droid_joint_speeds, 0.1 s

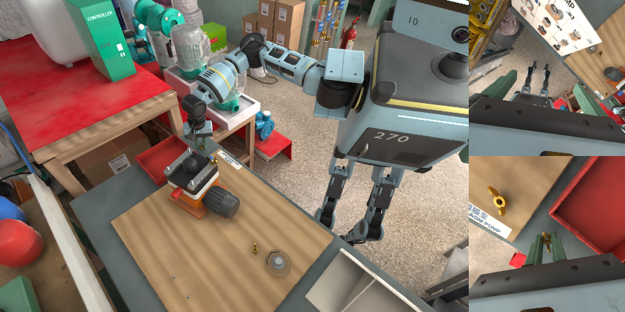R joints 100 123 -103 94 95 -67 -52, 129 -715 32, 1 1 -100, 36 -93 0, 17. L joints 150 0 -81 59 121 -115 69, 432 -21 479, 0 0 -100, 0 -100 0, 110. Torso joints 448. Base. Camera 782 -348 772, -64 -22 -74, -28 96 -3

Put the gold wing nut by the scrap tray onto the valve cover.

[-0.17, 0.10, 0.67, 0.06, 0.12, -0.52, -0.30, 1.00, 0.00, -0.01, 0.00, -0.02, 0.00, 0.00, 0.00, 0.00, 0.000, 0.000, 0.000, 0.00]
